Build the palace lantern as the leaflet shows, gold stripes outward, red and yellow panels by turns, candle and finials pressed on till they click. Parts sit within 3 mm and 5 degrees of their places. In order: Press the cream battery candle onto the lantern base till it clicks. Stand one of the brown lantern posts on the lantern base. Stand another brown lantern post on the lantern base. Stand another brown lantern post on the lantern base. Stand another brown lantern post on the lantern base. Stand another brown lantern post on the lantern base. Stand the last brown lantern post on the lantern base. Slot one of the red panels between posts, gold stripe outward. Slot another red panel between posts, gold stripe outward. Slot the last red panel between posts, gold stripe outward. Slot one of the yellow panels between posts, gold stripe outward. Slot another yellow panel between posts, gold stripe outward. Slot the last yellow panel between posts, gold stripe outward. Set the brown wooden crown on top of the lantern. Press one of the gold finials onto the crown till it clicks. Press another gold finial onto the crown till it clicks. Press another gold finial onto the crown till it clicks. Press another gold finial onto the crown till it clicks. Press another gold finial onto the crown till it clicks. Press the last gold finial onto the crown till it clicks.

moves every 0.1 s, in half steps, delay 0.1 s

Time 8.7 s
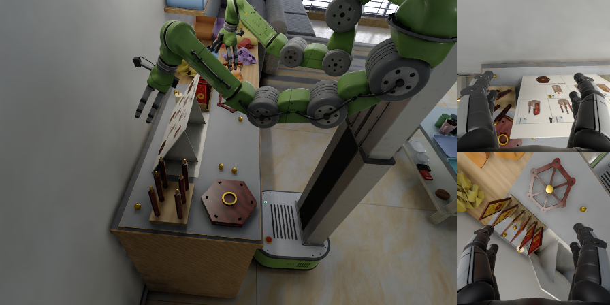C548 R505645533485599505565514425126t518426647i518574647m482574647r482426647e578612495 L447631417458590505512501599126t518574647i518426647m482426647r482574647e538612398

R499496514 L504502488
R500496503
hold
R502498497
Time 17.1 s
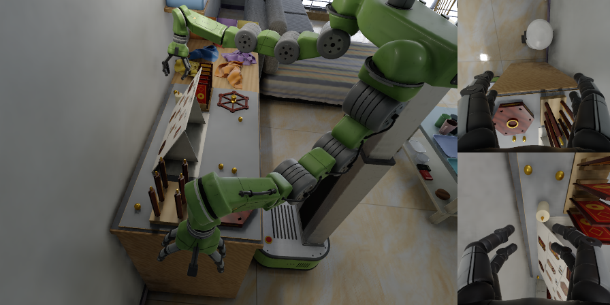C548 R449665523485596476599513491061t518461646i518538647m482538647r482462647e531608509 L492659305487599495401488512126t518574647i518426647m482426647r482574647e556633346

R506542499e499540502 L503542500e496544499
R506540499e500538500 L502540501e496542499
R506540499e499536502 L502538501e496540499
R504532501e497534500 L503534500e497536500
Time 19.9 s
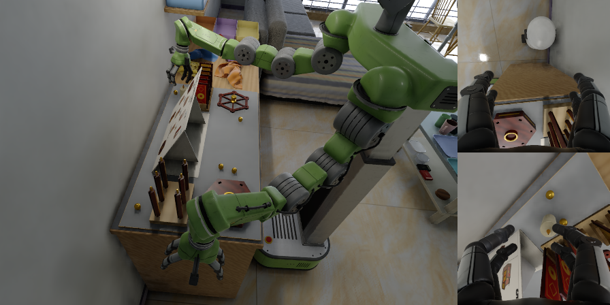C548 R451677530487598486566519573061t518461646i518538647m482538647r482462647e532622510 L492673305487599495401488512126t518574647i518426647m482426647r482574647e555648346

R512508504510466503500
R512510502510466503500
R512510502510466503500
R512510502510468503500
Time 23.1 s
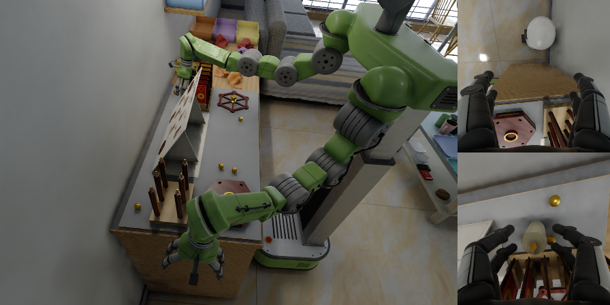C548 R456694533487599494521508597061t518461646i518538647m482538647r482462647e537634508 L492673305487599495401488512126t518574647i518426647m482426647r482574647e555648346

Rt500505500
Rt500505500i500495500m500495500r500505500
Rt500505500i500495500m500495500r500505500
Rt500505500i500495500m500495500r500505500
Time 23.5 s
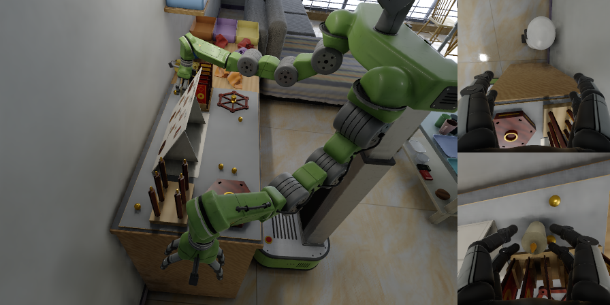C548 R456694533487599494521508597050t518467647i518533647m482533647r482467647e537634508 L492673305487599495401488512126t518574647i518426647m482426647r482574647e555648346

Rt500505500i500495500m500495500r500505500
Rt500505500i500495500m500495500r500505500
Rt500505500i500495500m500495500r500505500
Rt500505500i500495500m500495500r500505500
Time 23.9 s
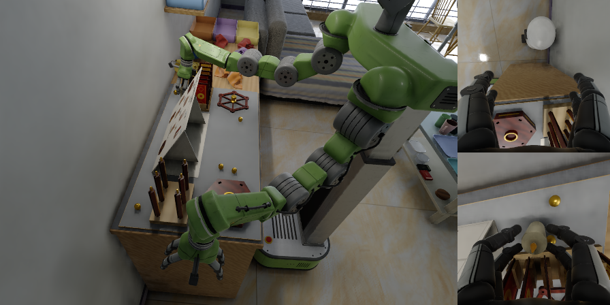C548 R456694533487599494521508597037t518474647i518527647m482527647r482473647e537634508 L492673305487599495401488512126t518574647i518426647m482426647r482574647e555648346

Rt500505500i500495500m500495500r500505500
Rt500505500i500495500m500495500r500505500
Rt500505500i500495500m500495500r500505500
Rt500505500i500495500m500495500r500505500
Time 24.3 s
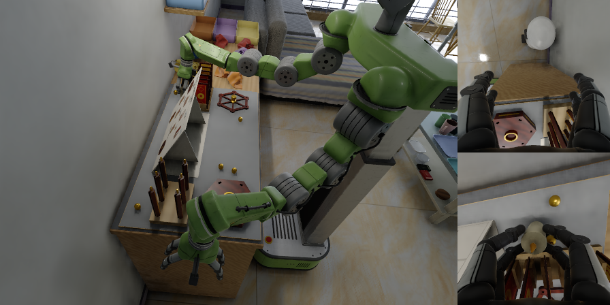C548 R456694533487599494521508597025t518480647i518522647m482522647r482479647e537634508 L492673305487599495401488512126t518574647i518426647m482426647r482574647e555648346

Rt500502500i500495500m500499500r500505500
Rt500499500i500499500r500502500
Rt500513495i500482493m500481493r500518493
Rt500526487i500465481m500463481r500534481
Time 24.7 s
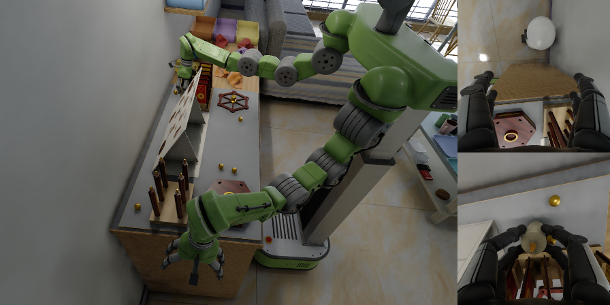C548 R456694533487599494521508597022t518481647i518520647m482521647r482481647e537634508 L492673305487599495401488512126t518574647i518426647m482426647r482574647e555648346

Rt500534480i500455469m500454469r500545469
Rt499531481i500457471m500455470r500543471
Rt499529483
Rt498528484
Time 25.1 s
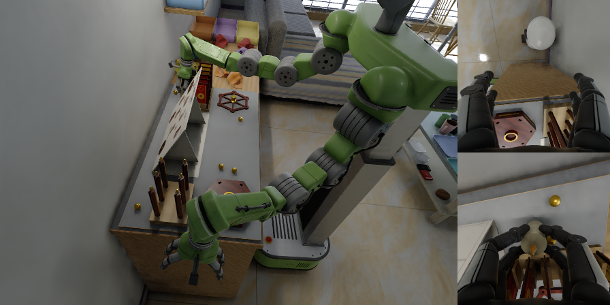C548 R456694533487599494521508597013t520487644i518516645m482518646r482484646e537634508 L492673305487599495401488512126t518574647i518426647m482426647r482574647e555648346

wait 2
R503492500 L502492501
R503482500e494476501 L502482501e497482500
R504470501e494462501 L503470500e497470500
R504458501e497454500 L504460501e497460500
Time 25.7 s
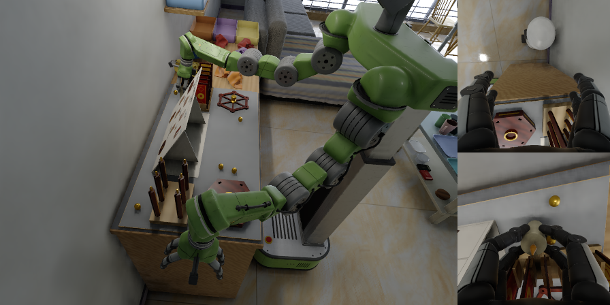C548 R456692533487599494521508597013t520487644i518516645m482517646r482484646e537633508 L492671305487599495401488512126t518574647i518426647m482426647r482574647e555646346

R506452499e496452499 L504452501e497454500
R503442500e494446501 L503442502e496446499
R503438500e494444501 L503438502e496442499
R503444500e494448501 L502446501e496448499
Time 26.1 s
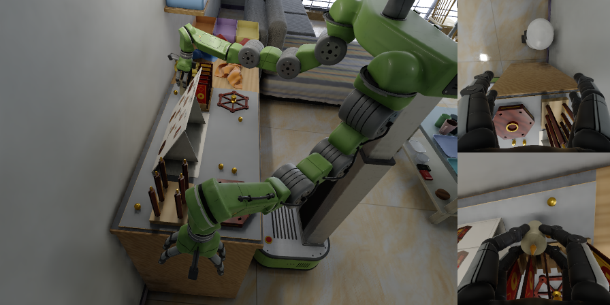C548 R456682533487599494521508597013t520487644i518516645m482517646r482484646e537623508 L492661305487599495401487512126t518574647i518426647m482426647r482574647e555636346

R503452500t498527484i501458472m501455469e496452499 L503452500e496454499
R504456501e496454499 L503456500e497458500
R503454500e496452499 L503454500e497456500
R504456501e496452499 L504456501e497458500
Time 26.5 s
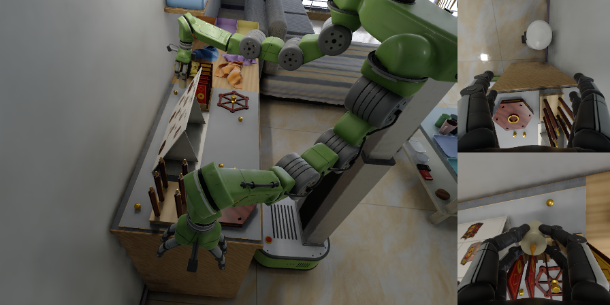C548 R456671533487599494521508598013t520487644i518516645m482517646r482484646e537613508 L492650305487599495401488512126t518574647i518426647m482426647r482574647e555626346

R504456498t498527485i501458473m501455469r501543471e496452499 L504456501e497458500
R504452501e496452499 L503454500e496456499
R503454500e494452501 L502454501e496456499
R503456500e494454501 L502456501e497458500
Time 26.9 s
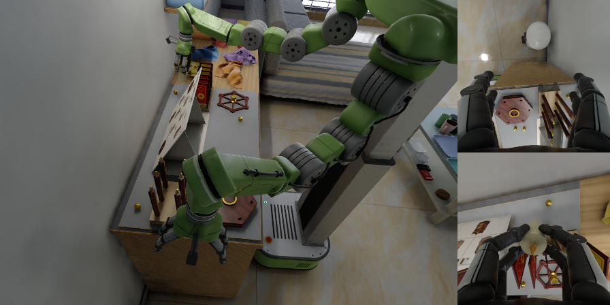C548 R456662533487599494521508597013t520487645i518516645m482517646r482484646e537603508 L492641305487599495401488512126t518574647i518426647m482426647r482574647e555616346

R504456498i501458473m501455469r501543471e496456499 L503456502e497458500
R504456501i501458473m501455469r501543471e496454499 L504456501e497458500
R504456501i501458473m501455469r501543471e494454501 L504456501e496458499
R504458501i501458473m501455469r501543471e494456501 L503460500e496462499
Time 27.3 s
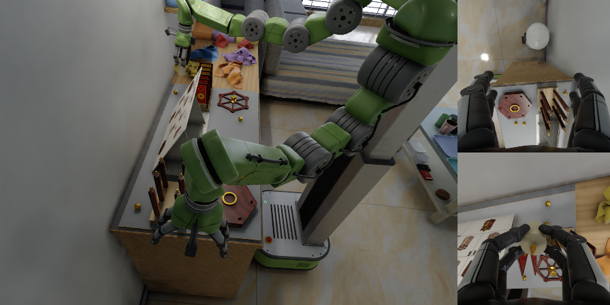C548 R455653533487599494521508598013t520487645i518516645m482517646r482484646e537594508 L492632305487599495401488512126t518574647i518426647m482426647r482574647e556607346

R504468498i501458473m501455469r501543471e496462499 L503468500e496470499
R504480498t497527485i502458472m501455468r502543470e496472499 L503480500e497480500
Ri502458472m502455468r502543470e494486501
Ri502458473m502455469r502543471
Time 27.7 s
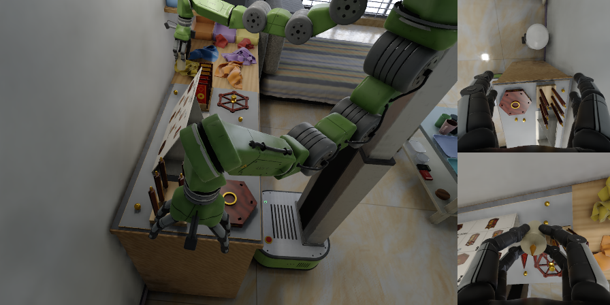C548 R456646533487599494521508598013t520487645i518516645m482517646r482484646e537586508 L492626305487599495401488512126t518574647i518426647m482426647r482574647e556600346

Ri502458473m502456469r502543471
Ri502458473m502456469r502543471
Ri502458473m502455469r502543471
R510498500i502458473m502455468r502543471
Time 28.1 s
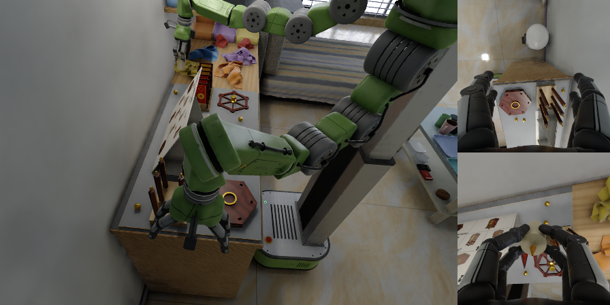C548 R455646533487599494521508597013t520487645i518516645m482517646r482484646e537586508 L492625305487599495401488512126t518574647i518426647m482426647r482574647e556600346

R530498498503500500500i502458473m502455469r502543471
R554498497504500501500i502458473m502456469r502543471
R578498495506498502500i502459473m502456469r502543471
R595498493507498501500i502459473m502456469r502543471
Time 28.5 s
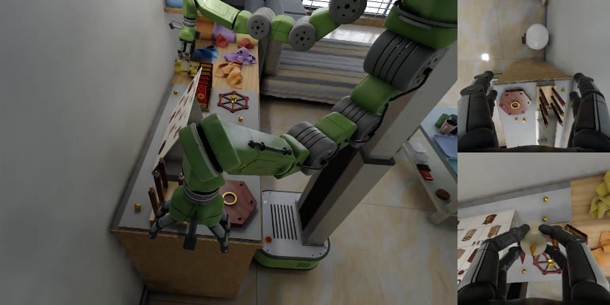C548 R463646532486599496520506598013t520487645i518516645m482517646r482484646e542592506 L492626305487599495401488512126t518574647i518426647m482426647r482574647e556600346

R604498488507498501500i502459473m502456469r502543471
R602498484507498501500t497526486i502459473m502456469r502543471
R600498480508498499500i502459473m502456469r502543471
R597498475507498498500i502459473m502456468r502543470
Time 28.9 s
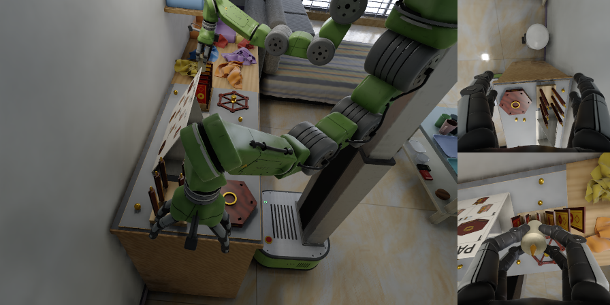C548 R484646530484599502519501598012t520487645i518516645m482517646r482484646e561604499 L492625305487599495401488512126t518574647i518426647m482426647r482574647e556600346

R591500460504498498500i502459473m502456468r502543470
R582502445504496498500i502459473m502456468r502543470
R569504430501494498500i502459473m502456468r502543470
R555506418498492499500i502459473m502456468r502543470
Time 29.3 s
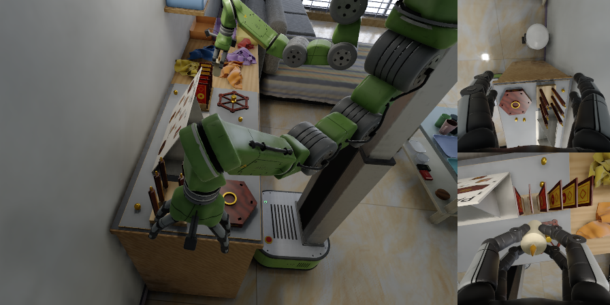C548 R502646520483598506516497599012t520487645i518515645m482517646r482484646e579610491 L492625305487599495401488512126t518574647i518426647m482426647r482574647e555600346

R541508410497492498500i503459473m502456468r502543470
R532508408497492498500i503459473m502456468r502543470
R526508406497492498500i503459473m502456468r503543470
R520506404497492498500i503459473m503456468r503543470
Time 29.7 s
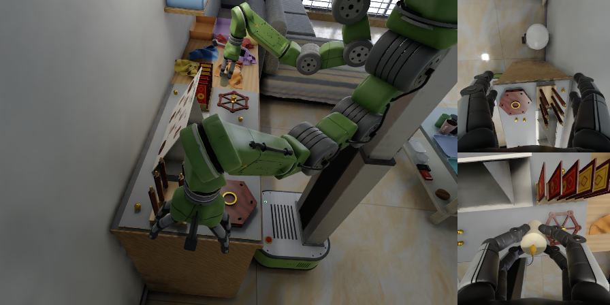C548 R510647501483598504511498599012t520487645i518515645m482517646r482484646e591613483 L492625305487599495401488512126t518574647i518426647m482426647r482574647e555600346

R514504399496492499500i503459474m503456469r503543470
R508506397496492499500i503459473m503456468r503543470
R504510396497492498500i503459473m503456468r503543470
R501510399497492498500i503459473m503456468r503543470
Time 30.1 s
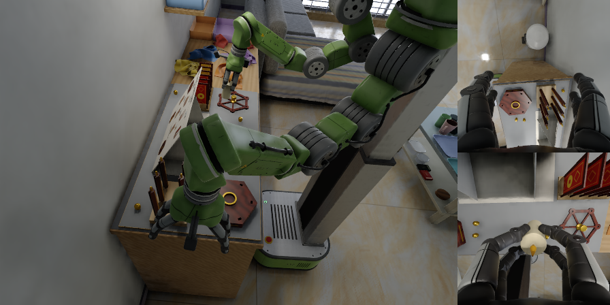C548 R512649479484599502505499600012t520487645i518515645m482517646r482484646e595615479 L492625305487599495401488512126t518574647i518426647m482426647r482574647e555600346

R496512405496492499500i503459473m503456468r503543470
R492514407496492499500i503459473m503456468r503543470
R496514405496492499500i503459473m503456468r503543470
R499512405496492499500t497525486i503459473m503456468r503543470
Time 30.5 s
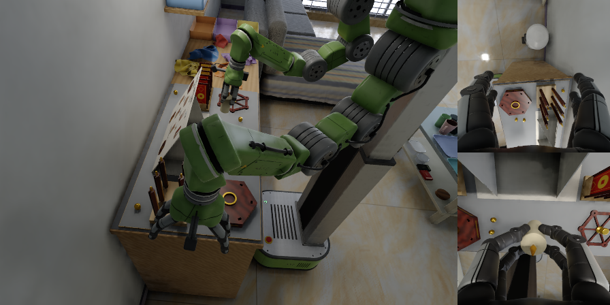C548 R511652458485599500499500600012t520488645i518515645m482517646r482484646e592616476 L492625305487599495401488512126t518574647i518426647m482426647r482574647e555600346

R498510403496492499500i503459474m503456468r503543470
R495508404496492499500i503459473m503456468r503543469
R496508402496492499500i503459473m503456468r503543469
R499510402496494499500i503459473m503456468r503543469
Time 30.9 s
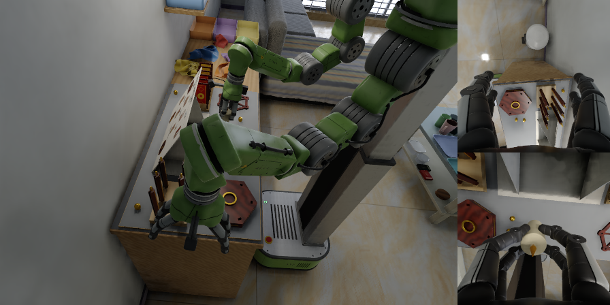C548 R510654437487599497494502600012t520488645i518515645m482517646r482484646e587617471 L492625305487599495401488512126t518574647i518426647m482426647r482574647e555600346

R502514402497494498500i503459473m503456468r503543469
R503516403497492498500i503459473m503456468r503543469
R508516407497492498500i503459473m503456468r503543469
R511518409497492498500i504459474m503456468r503543470
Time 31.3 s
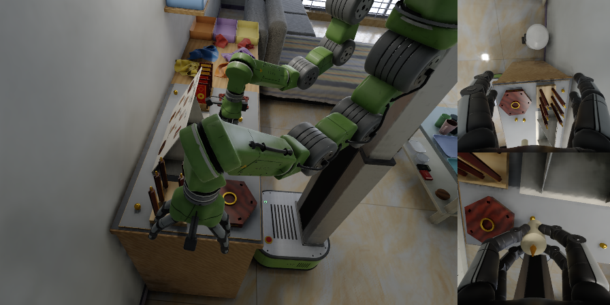C548 R510658416489599496489503599012t520488645i518515645m482517646r482484646e580617462 L492626304487599495401488512126t518574647i518426647m482426647r482574647e555600346

R514524409498492499500i504459474m503456468r503543470
R518528407497494498500i504459474m503456468r503543470
R518526407498494496500i504460474m503456468r503543470
R517522408500492497500i504460474m503456468r504544470
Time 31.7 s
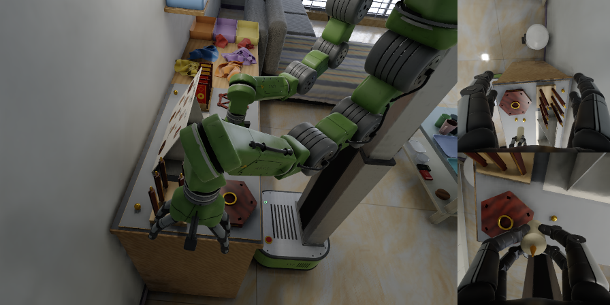C548 R513664396492600495484503599011t520488645i518515645m482517646r482484646e576616452 L492625305487599495401488512126t518574647i518426647m482426647r482574647e555600347

R521526407498492499500i504460474m504456468r504544469
R521530409497494498500t496525487i504460474m504456468r504544469
R516524428497496498500i504460474m504456468r504544469
R510514455498496499500i504460474m504456468r504543469
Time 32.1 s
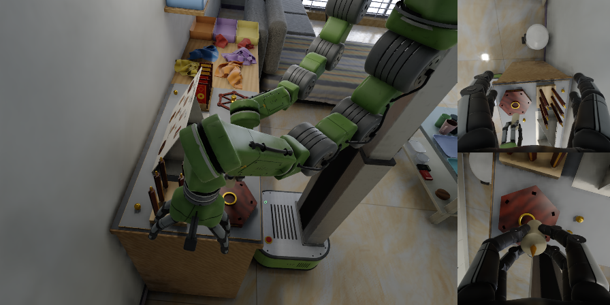C548 R517670376495600496479503598011t520488645i518515645m482517646r482484646e572613439 L492626304487599495401487512126t518574647i518426647m482426647r482574647e555600347

R505506481497498500500i504460474m504456468r504543469
R502500497i504460474m504456468r504543469 L503496505
Ri504460474m504456468r504544469
Ri504460474m504456468r504544469
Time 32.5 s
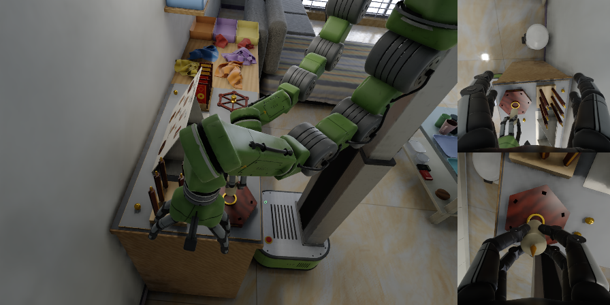C548 R518671372495600495478504597011t520488645i518515645m482517646r482484646e571612435 L492625305487599495401487512126t518574647i518426647m482426647r482574647e556600347

R502498501i504460474m504456468r504544469
Ri504460474m504456468r504544469
R502504501i504460474m504456468r504544469
R502510501i504460474m504456468r504544469
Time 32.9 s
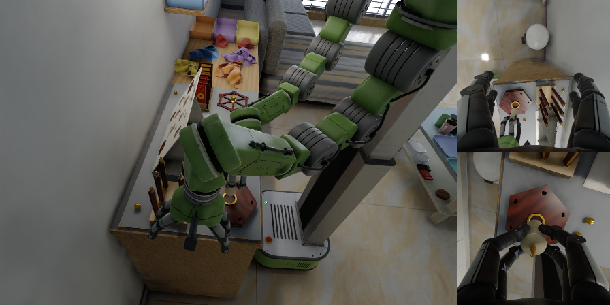C548 R517672372495600495478504597011t520488645i518515645m482517646r482484646e571612435 L492625305487599495401488512126t518574647i518426647m482426647r482574647e555600347

R503518502501500498500i504460474m504456468r504544469
R502522504i504460474m504456468r504544469
R500526503501500498500t496524487i505460474m504456468r504544469
R502530501501500498500i505460474m504456468r504544469
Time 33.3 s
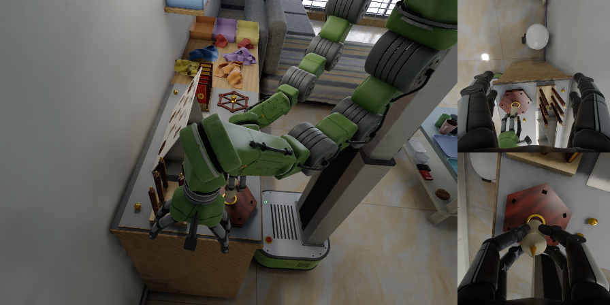C548 R517676372496600496478503598011t520488645i518515645m482517646r482484646e570612435 L492625305487599495401488512126t518574647i518426647m482426647r482574647e556600347

R503524502501500498500i505460474m504456468r504544469
R503518505i505460474m504456468r504544469
R502508504i505460474m504456468r504544469
R502502504500500500500i505460474m504456468r504544469
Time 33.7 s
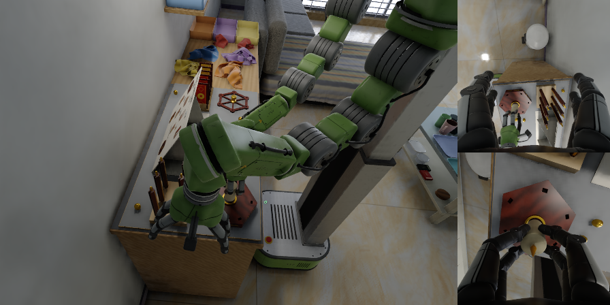C548 R517681372498600497478503598011t520488645i518515645m482517646r482484646e569613434 L492625304487599495401488512126t518574647i518426647m482426647r482574647e556600347

Ri505460474m504456468r504544469
Ri505460474m504456468r505544469
Ri505460474m505456467r505544468
Ri505460474m505456467r505544468
Ri505460474m505456467r505544468
Ri505460474m505456467r505544468
R502498504i505460474m505456467r505544468
Ri505460474m505456467r505544468
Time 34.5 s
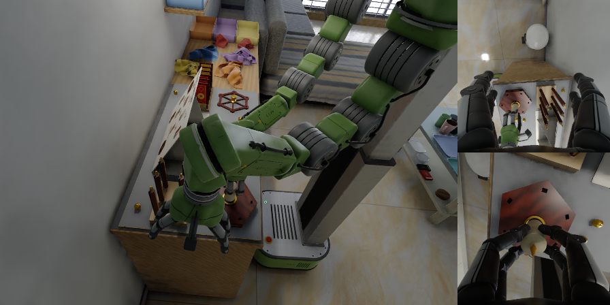C548 R517682372498600497478502598011t520488645i518515645m482517646r482484646e569613434 L492625305487599495401488512126t518574647i518426647m482426647r482574647e556600347

Ri505460474m505456467r505544468
Ri505460474m505456467r505544468
Ri505460474m505456467r505544468
R503500502i505460474m505456467r505544468
R503504502i505460474m505456467r505544468
R500506503i505460474m505456467r505544468
R500504503i506460474m505456467r505544468
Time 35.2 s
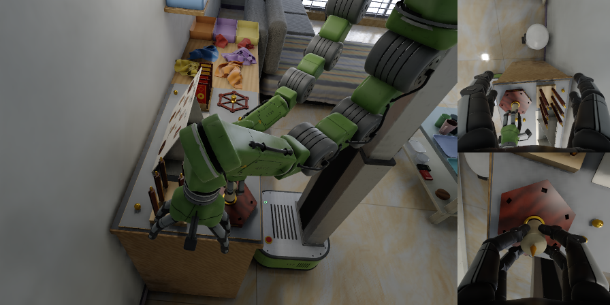C548 R517682372498600497478502598011t520488645i518515645m482517646r482484646e569613434 L492625305487599495401488512126t518574647i518426647m482426647r482574647e556600347

R502504501i506460474m505456467r505544468
R503504502i506460474m505456467r505544468
R503504502i506460474m505456467r505544468
R503504502i506460474m505456467r505544468
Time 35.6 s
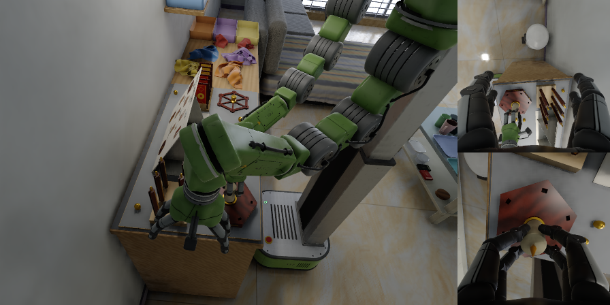C548 R517684372498600497478502598011t520488645i518515645m482517646r482484646e569613434 L492625305487599495401488512126t518574647i518426647m482426647r482574647e556600347

R503504502i506460474m505456467r505544468
R503506502i506460475m505456467r505544468
R503508502i506460475m505456467r505544468
R503508502i506460474m505456467r505544467
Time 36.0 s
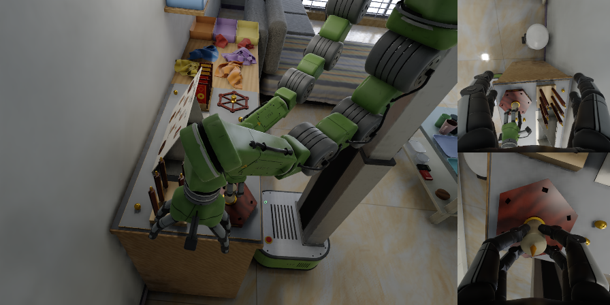C548 R517685372498600497478502598011t520488645i518515645m482517646r482484646e569614434 L492625305487599495401488512126t518574647i518426647m482426647r482574647e556600347

R503504502i506460474m505456467r505544467
R503504502i506460475m505456467r506544468
R503504502i506460475m506456467r506544468
R503508502i506460474m506456467r506544467
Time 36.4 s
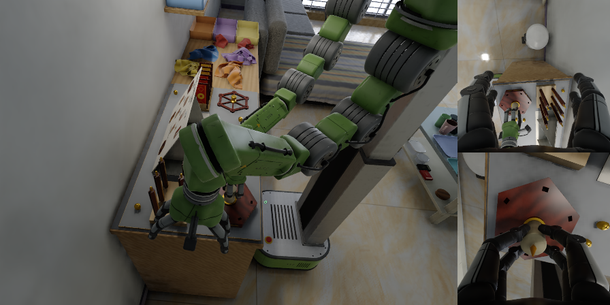C548 R517686372498600497478503598011t520488645i518515645m482517646r482484646e569614434 L492625305487599495401488512126t518574647i518426647m482426647r482574647e555600347

R502510504i506460474m506456467r506544467
R502512504i506460474m506456467r506544467
R503514505i506460475m506456468r506544468
R503516505i506460475m506456468r506544468
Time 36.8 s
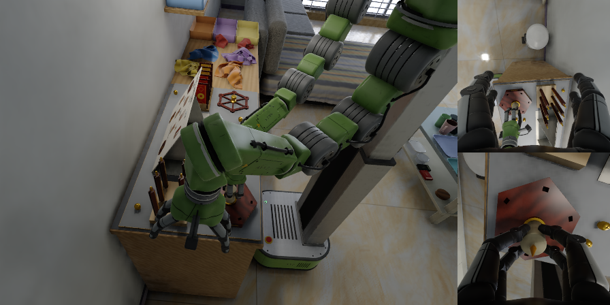C548 R517687372498600497478503598011t520488645i518515645m482517645r482484645e569614434 L492625305487599495401487512126t518574647i518426647m482426647r482574647e555600347

Ri506460475m506456468r506544468
Rt499528483i500459473m500457472r500543472
hold
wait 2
R503514505
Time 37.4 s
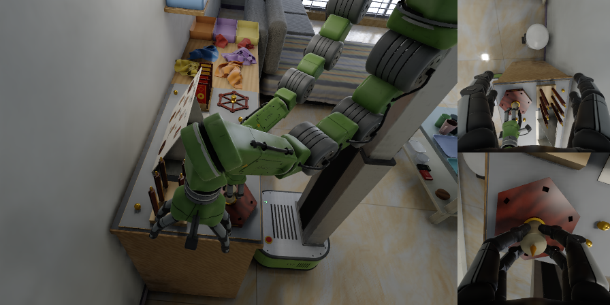C548 R517687372498600497478502597010t521489644i518515645m482517645r482484645e568614433 L492625305487599495401487512126t518574647i518426647m482426647r482574647e555600347

R502512504
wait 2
R502510504
R503508505
R503506505
R502504504
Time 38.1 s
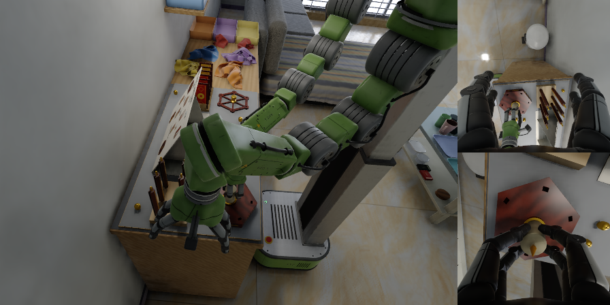C548 R517687372498600497478502597010t521489644i518515645m482516645r482484646e569614433 L492625305487599495401488512126t518574647i518426647m482426647r482574647e555600347

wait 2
R502500504
R505496504
R505492504
R505490504
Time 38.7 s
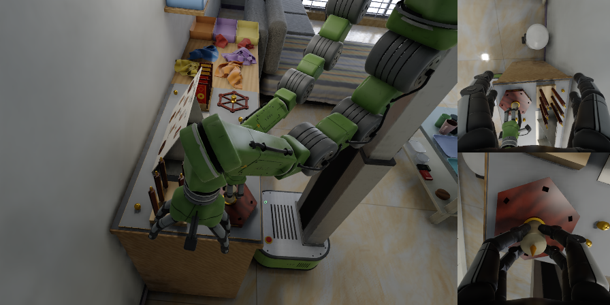C548 R517687372498600497478502597010t521489644i518515645m482516645r482484646e569614434 L492625304487599495401488512126t518574647i518426647m482426647r482574647e555600347

hold
R503490502
hold
hold
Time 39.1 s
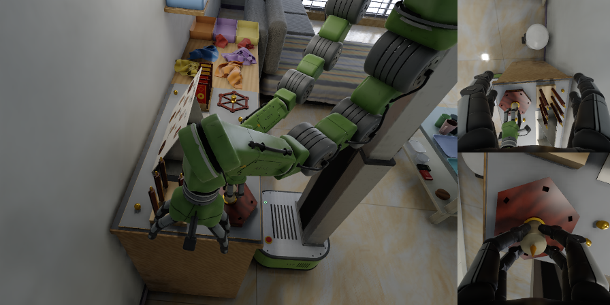C548 R518686373498600497478502598010t521489644i518515645m482516646r482484646e569614434 L492625305487599495401488512126t518574647i518426647m482426647r482574647e556600347

R500494500
R500504500
hold
hold
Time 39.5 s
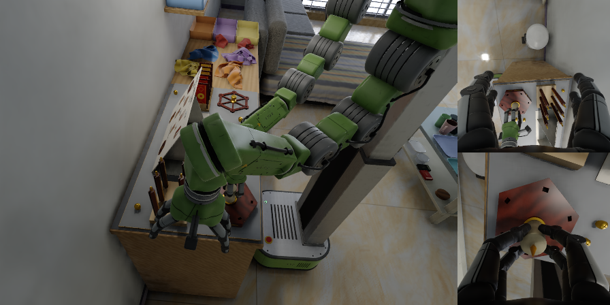C548 R517686372498600497478502598010t521489644i518515645m482516646r482484646e569614434 L492625305487599495401488512126t518574647i518426647m482426647r482574647e556600347

hold
R502498501500500500500
hold
hold
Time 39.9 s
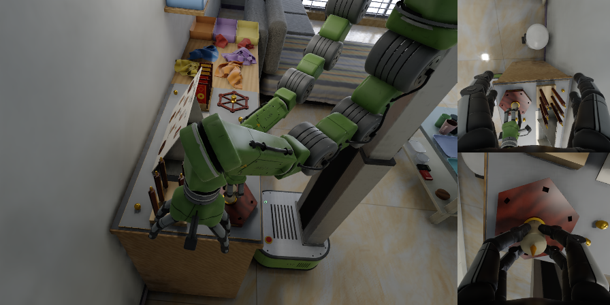C548 R517686372498600498478502598010t521489644i518515645m482516646r482484646e569613433 L492625305487599495401488512126t518574647i518426647m482426647r482574647e555600347

hold
Rt497526484
Rt497518490i500468482m500467481r500533481
Rt498494500i500497498m500496497r500505497
Rt498471502i500525501m500523501r500477501
Rt498467502i500532501m500530501r500470501
Rt498470501i500535501m500534501r500468500
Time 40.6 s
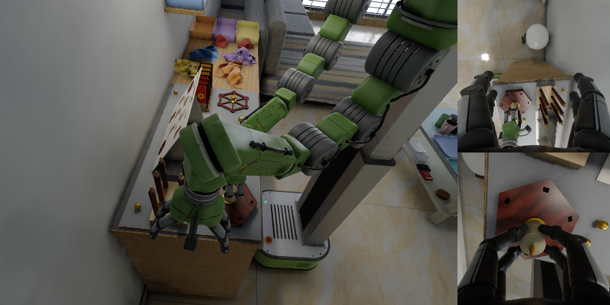C548 R517686372498600498478502598022t520480645i518518645m482519645r482480646e569613433 L492625305487599495401488512126t518574647i518426647m482426647r482574647e555600347

Rt499488500i500516500m500516500r500485500
Rt500498500i500504500m500504500r500496500
Ri500497500m500498500r500502500
hold
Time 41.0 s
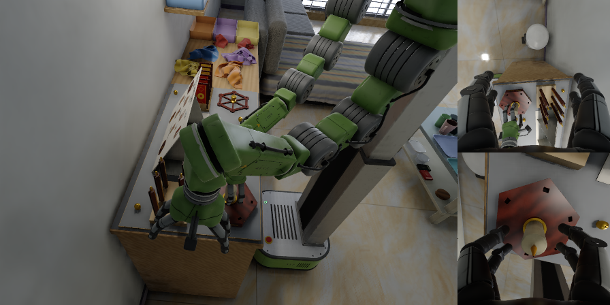C548 R517686372498600497478502598077t519454647i518547647m482547647r482453647e569614434 L492625305487599495401488512126t518574647i518426647m482426647r482574647e556600347

hold
Rt500501500i500498500m500499500r500502500
Rt500504500i500495500m500495500r500505500
Ri500495500r500505500
Rt500505500i500495500m500495500r500505500
Rt500505500i500495500m500495500r500505500
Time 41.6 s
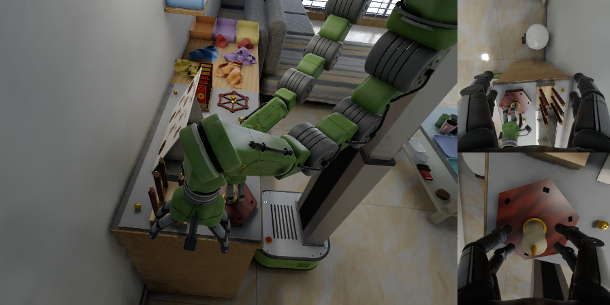C548 R517686372498600497478502598068t519458647i518542647m482542647r482458647e569614434 L492625305487599495401488512126t518574647i518426647m482426647r482574647e556600347

Rt500505500i500495500m500495500r500505500
Rt500505500i500495500m500495500r500505500
Rt500505500i500495500m500495500r500505500
Rt500505500i500495500m500495500r500505500
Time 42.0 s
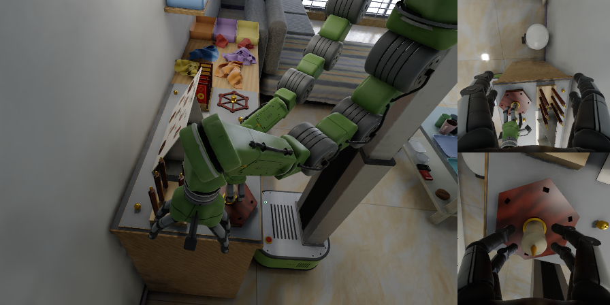C548 R517686372498600497478502598056t519464647i518536647m482537647r482464647e569614434 L492625305487599495401488512126t518574647i518426647m482426647r482574647e556600347

Rt500505500i500495500m500495500r500505500
Rt500505500i500495500m500495500r500505500
Rt500505500i500495500m500495500r500505500
Rt500505500i500495500m500495500r500505500
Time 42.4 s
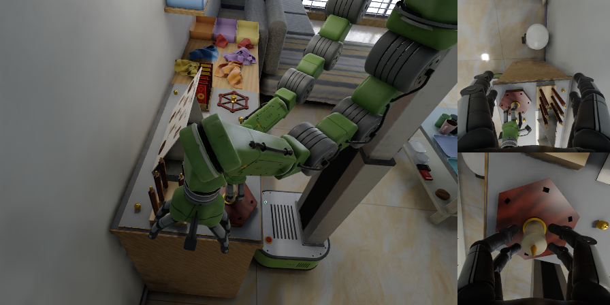C548 R517686372498600497478502598044t519470647i518531647m482531647r482469647e569614434 L492625305487599495401488512126t518574647i518426647m482426647r482574647e556600347

Rt500505500i500495500m500495500r500505500
Rt500505500i500495500m500495500r500505500
Rt500505500i500495500m500495500r500505500
Rt500505500i500495500m500495500r500505500
